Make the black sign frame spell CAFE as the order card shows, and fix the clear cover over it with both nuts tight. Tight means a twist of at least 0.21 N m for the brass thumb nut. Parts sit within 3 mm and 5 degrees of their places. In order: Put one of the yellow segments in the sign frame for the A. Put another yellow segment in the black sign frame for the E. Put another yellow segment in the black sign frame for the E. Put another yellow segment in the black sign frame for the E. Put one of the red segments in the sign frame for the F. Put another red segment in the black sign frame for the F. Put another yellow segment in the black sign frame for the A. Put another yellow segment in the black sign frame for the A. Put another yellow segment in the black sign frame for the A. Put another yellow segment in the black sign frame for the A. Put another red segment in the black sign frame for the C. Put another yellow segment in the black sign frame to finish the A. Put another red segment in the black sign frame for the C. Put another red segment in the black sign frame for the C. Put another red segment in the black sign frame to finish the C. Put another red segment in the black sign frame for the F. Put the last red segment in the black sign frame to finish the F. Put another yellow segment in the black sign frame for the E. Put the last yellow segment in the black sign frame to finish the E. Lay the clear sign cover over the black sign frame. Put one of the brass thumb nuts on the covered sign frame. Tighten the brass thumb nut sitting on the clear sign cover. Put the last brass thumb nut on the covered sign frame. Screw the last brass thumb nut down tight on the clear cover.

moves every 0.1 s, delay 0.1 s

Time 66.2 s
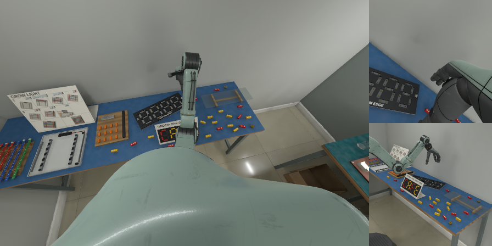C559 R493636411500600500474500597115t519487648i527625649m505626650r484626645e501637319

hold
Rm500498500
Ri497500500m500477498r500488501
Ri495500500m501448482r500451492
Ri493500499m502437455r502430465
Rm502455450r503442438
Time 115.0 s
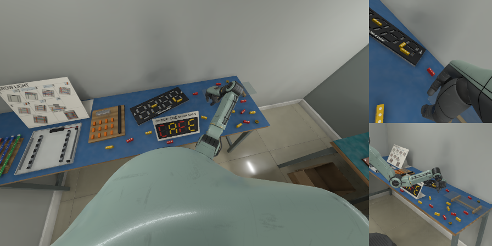C559 R550673403498600504451496587012t519534649i520578650m508552589r487549579e529640306

R538503473498500499500
R538503473
R538503473
R538503473499499499500
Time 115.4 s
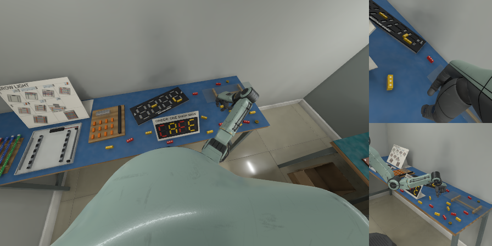C559 R565674393499600503451497587012t519534649i520578650m508552589r487549579e534640302

R538503473
R539503473
R538505473498500500500
R538507474
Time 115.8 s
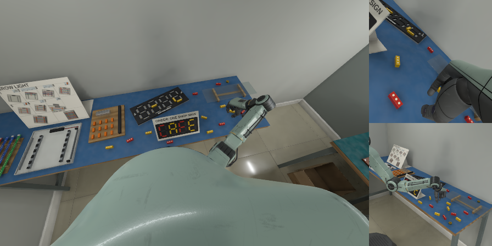C559 R585676379499600502450498587012t519534649i520578650m508552589r487549579e545638297

R533511478
R525518482
R517521488500501499500
R508522494
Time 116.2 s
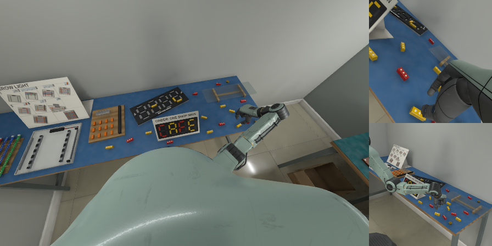C559 R598683369499600501450499587012t519534649i520578650m508552589r487549579e550635293

R503520497500500499500
R500515499
R500510500
R500507500
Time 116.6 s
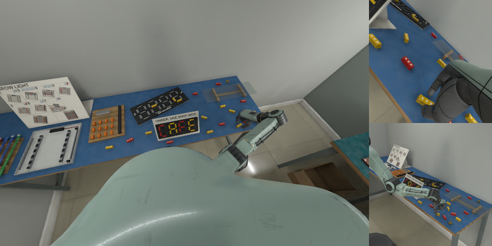C559 R599690368499600501450499587012t519534649i520578650m508552589r487549579e550636293

R500504500
hold
hold
hold
R500501501t500503500i500497500
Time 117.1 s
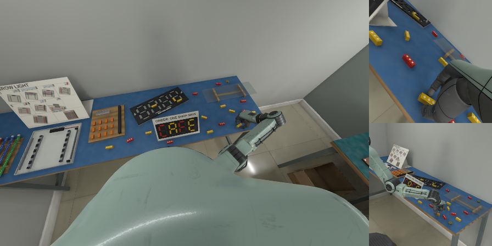C559 R599692368500600501450499587012t519534649i520578650m508552589r487549579e550636293

Rt501505500i501495500
hold
Rt500504500i500495500
Rt500504500i500496500
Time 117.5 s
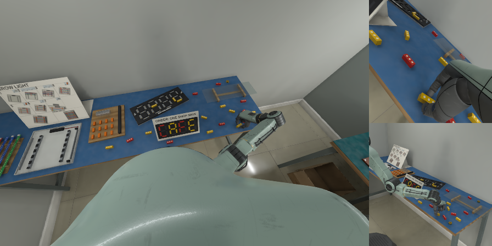C559 R599692368500600501450499587006t520539648i521574650m508552589r487549579e550636293

Ri501495500
Rt500501500i500499500
Rt500503499i500496499m500500499
Rt500504498i500495498m500500496r500500497
Rt500505498i501494498
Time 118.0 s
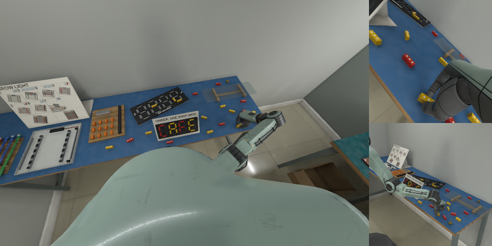C559 R599692368500600501450499587002t520541649i521571650m508552589r487549579e550636293

Rm500500496r500500496
Rt501506499m500500496r500500497
R500499500m500500496r500500497
R500492500m500500497r500501497
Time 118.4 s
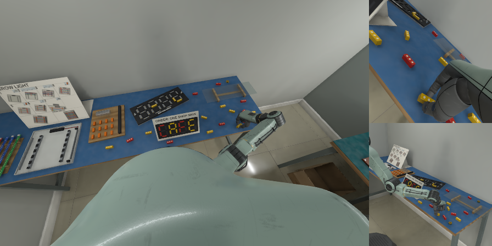C559 R599692368500600501450499587002t519541648i521570650m508553583r487549574e550636293

R499483501
R495473504
R489468507
R479470514
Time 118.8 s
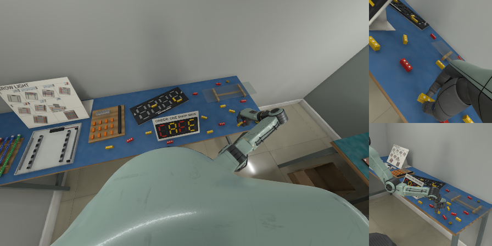C559 R598683370500600501450499587001t520541648i521570650m508553581r487550572e549636294

R470477521
R463486526
R461494527
R460497527
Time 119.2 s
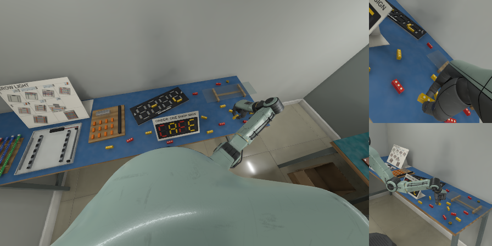C559 R584674379500600501450499587001t520541648i521570650m508553581r487550572e542638298

R460497528501501501500
R460498528
R460498527
R460498528
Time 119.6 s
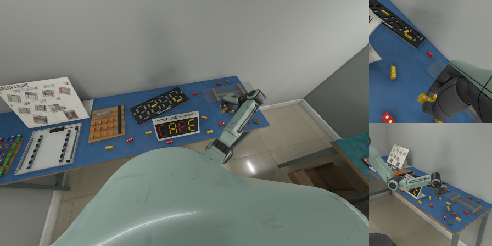C559 R568674390500600501451499587001t520541648i521570650m508553581r487550572e536640302

R460498528
R461498528
R461498528
R460499526
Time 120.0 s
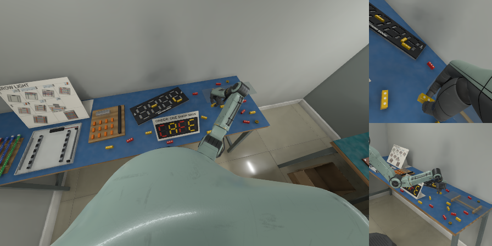C559 R551673403500600501451499587001t520541648i521570650m508553581r487550572e528639308

R459499525502501500500
R457498524
R457499523
R457500523
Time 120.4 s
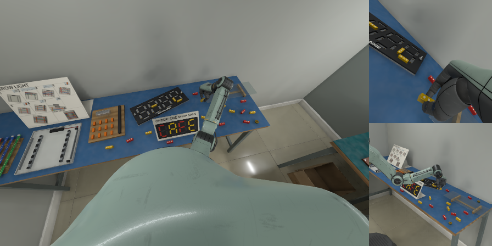C559 R532672415500600502452498588001t520541648i521570650m508553581r487550572e520638313

R457501522
R456501521
R456501520501501501500
R456501520
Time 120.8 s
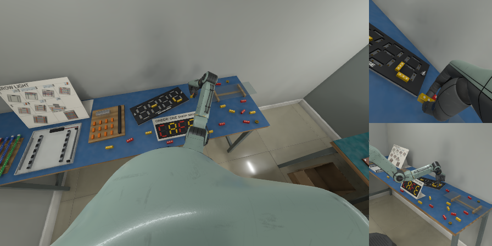C559 R510673426499600502452498588001t520541648i521570650m508553581r487550572e510635320

R457502520
R458503521
R459506520
R465512516
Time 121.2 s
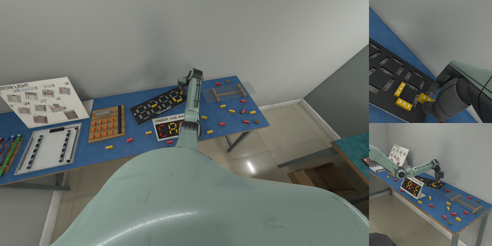C559 R493674434499600502453498588001t520541648i521570650m508553581r487550572e503631325

R473517512
R484519508
R493520504
R498518501
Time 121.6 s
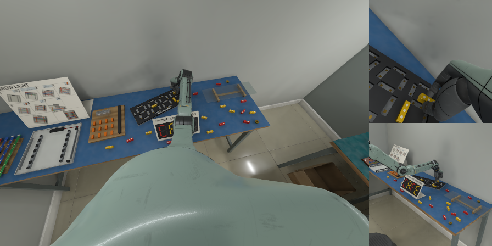C559 R481681440499600502453498588001t520541648i521570650m508553581r487550572e498627329

R500513500
R501509500
R501505500
R500503500
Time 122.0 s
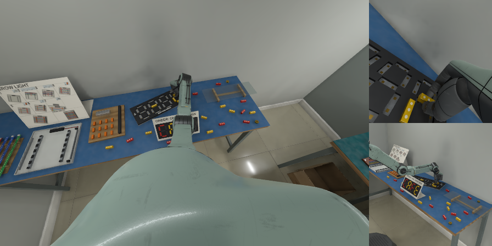C559 R480687441499600502453497588001t520541648i521570650m508553581r487550572e497627329

hold
hold
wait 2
R500500499
hold
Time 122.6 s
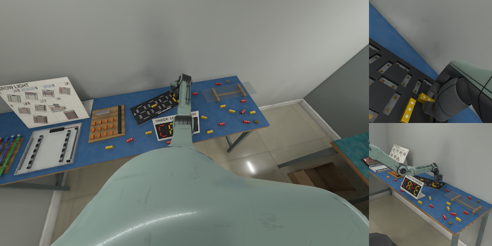C559 R480688441499600503453497588001t520541648i521570650m508553581r487550572e497627329

R500501499
R500502500
R500502500
R500501500
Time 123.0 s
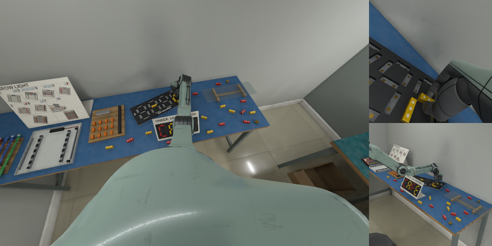C559 R480688440499600503453497588001t520541648i521570650m508553581r487550572e497627329

R500501500
hold
R500500500
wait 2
Rt501503500i500498500
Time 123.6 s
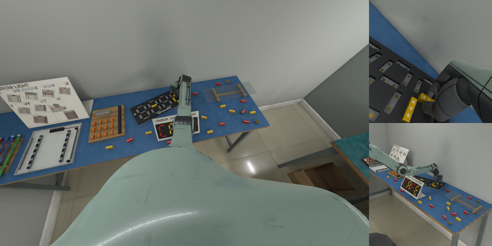C559 R480689440499600503453497588001t520541648i521570650m508553581r487550572e497627329

Rt500501500i500499500
Rt500499500i500500499
Ri500500499
Rt500499500i500501500
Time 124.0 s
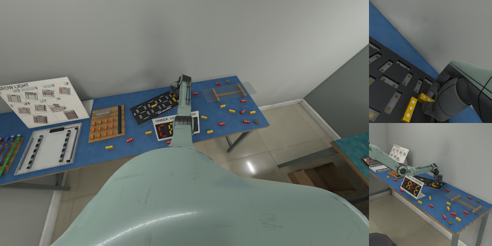C559 R480689440499600503453497588003t519539649i521571650m508553581r487550572e497627329

Rt500499499i500502500
Rt500495499i499506500m500500501
Rt500495500m500500503r500499504
Rm500501504r500499506
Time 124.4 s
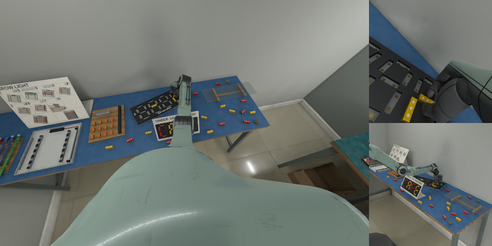C559 R480689440499600503453497588010t519536648i521576650m508553582r487549573e497627329

Rm499501504r500499506
Rm499500503
Rm500500503r500500502
hold
Rm500500502
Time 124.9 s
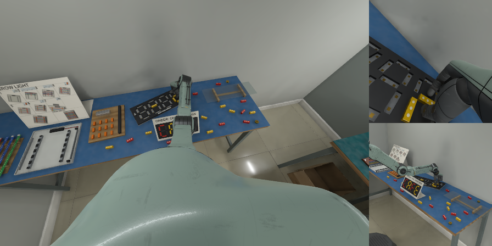C559 R480689440499600503453497588012t519534649i520578650m508553588r487548579e497627329

Rm500500502
R500495500i500501500m500499502
R500487500
R504479498
R511472496
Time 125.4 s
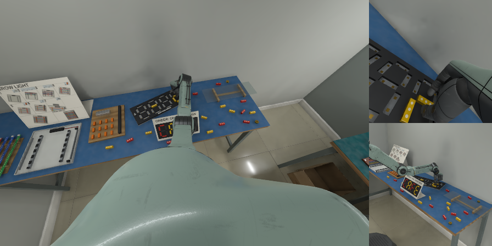C559 R480686440499600503453497588012t519534649i521578650m508552590r487548579e497627329

R521473492
R533479488500501500500
R542486485500504500500
R546493484499507500500t500499500
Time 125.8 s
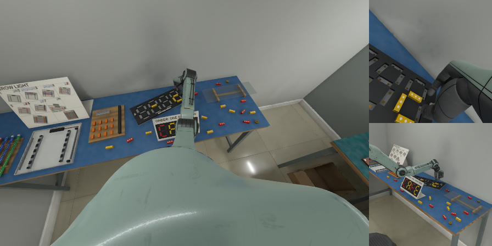C559 R489675437499600504453496588012t519534649i521578650m508552590r487548580e501630326

R546498483499508500500
R545499483499509500500
R545499484499509500500
R546500484499509500500
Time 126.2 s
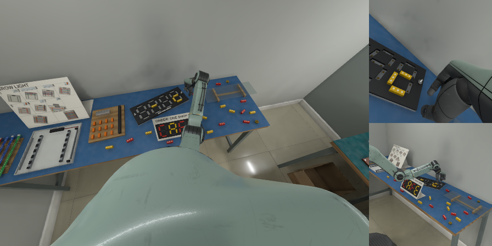C559 R509673429499600504464496593013t519533649i521578650m508552590r487548580e509636319

R546500484499509500500
R546500483499508499500
R545499483499508499500
R544499482499509500500
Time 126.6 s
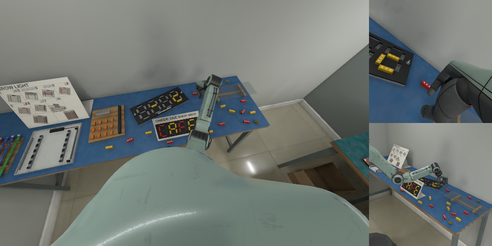C559 R530672422499600503477497597013t519533649i521578650m508552590r487548580e516639314

R544500480499509500500
R543501479499508499500
R542501479499508499500
R542502478499509500500
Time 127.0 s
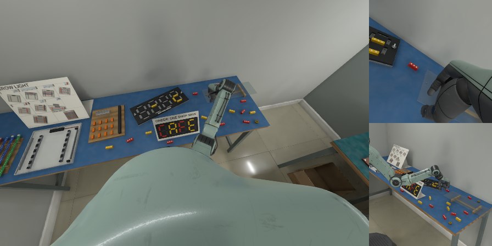C559 R549672413500600502490498600013t519533649i521578650m508552590r487548580e522641308

R542504477499509500500
R541504476500509499500
R541503476500509499500
R541503476499508500500
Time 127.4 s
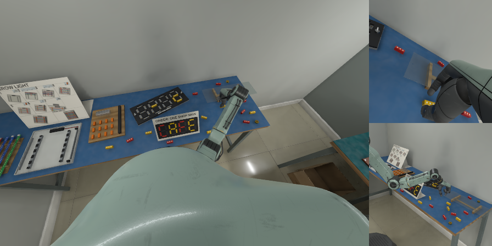C559 R571674401500600502506498600013t519533649i521578650m508552590r487548580e529643301

R542504476499508500500
R542503477499509500500
R542503477499508499500
R542503476500505499500
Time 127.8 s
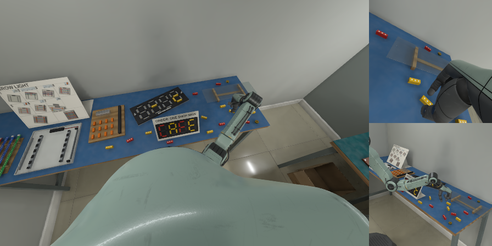C559 R589675391500600501519499598013t519533649i521578650m508552590r487548580e536642297

R541504476
R540506477
R535512480
R528518484
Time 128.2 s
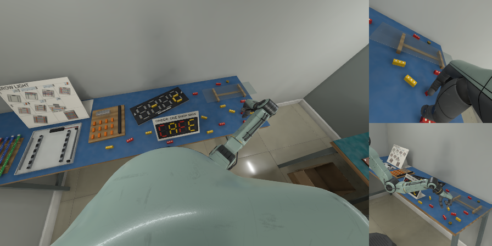C559 R606677381500600501522499598013t519533649i521578650m508552590r487548580e542641294

R519521489
R509523494
R503520498
R500515500
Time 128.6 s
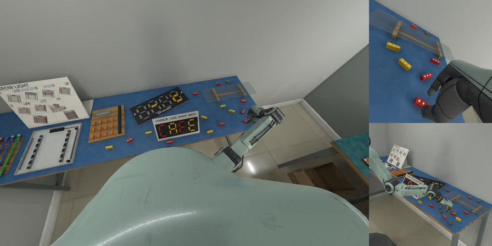C559 R615687376500600501522499598013t519533649i521578650m508552590r487548580e546639292

R499511500
R499507500
R499504500
hold
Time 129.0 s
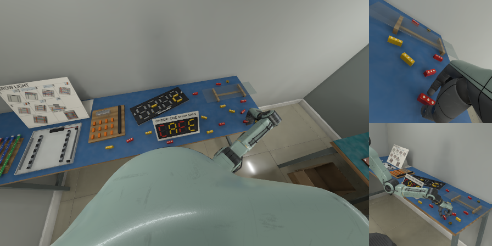C559 R615692376500600501522499598013t519533649i521578650m508552590r487548580e546639292

hold
hold
R500500500t500504500i500497500
Rt500505500i500496500
Rt500505500i500496500
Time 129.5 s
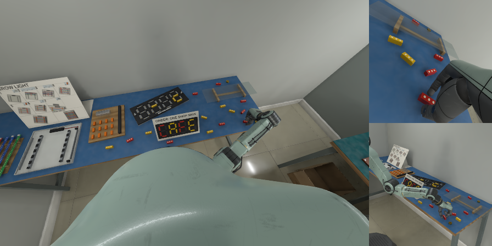C559 R615692376500600501522499598009t519536649i521576650m508552590r487548580e546640292

Rt500504500i500496500
Rt500504500i500496500
Rt500504500i500495500
Rt500504500i500495500
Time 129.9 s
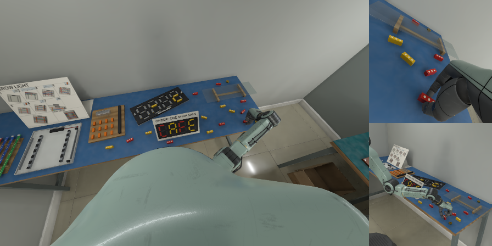C559 R615692376500600501522499598003t519540649i521572650m508552590r487548580e546640292

Rt500501499i500498499
Rt501505498i501495498m500500497r500500498
Ri501496498m500499496r500500496
Rt501506499i501495499
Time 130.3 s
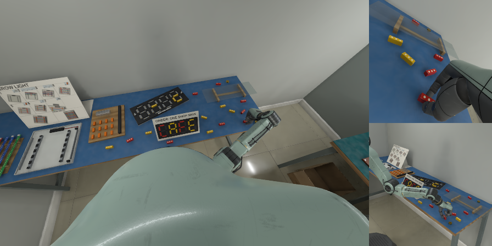C559 R615692376500600501522499598001t519541648i522571650m508552587r487549577e546640292

Rm500500496r500500496
Rt500505499m500500496r500500497
Rm500500496r500501497
hold
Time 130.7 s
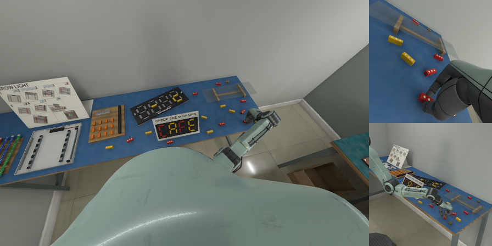C559 R615692376500600501522499598000t519542649i522571650m508552583r487549573e546640292

R500495500m500501498r500501498
R500486500
R498477501
R493469503
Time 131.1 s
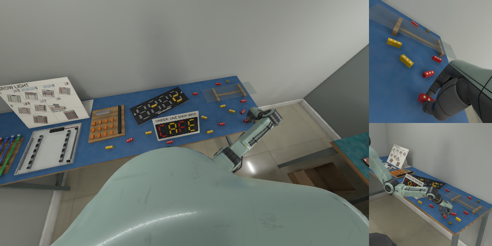C559 R614687376501600501522499598001t519542649i522571650m508553581r487550571e546639292

R482468508
R470473514499501500500
R461482518499504500500
R456490521500507501500
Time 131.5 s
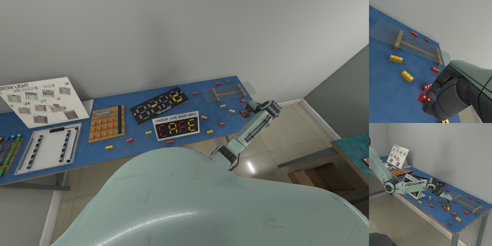C559 R605675381501600501524499597001t519542649i522571650m508553581r487550571e542641294

R454497521500508501500
R455498522500508500500
R455498522500509500500
R454498521500509500500
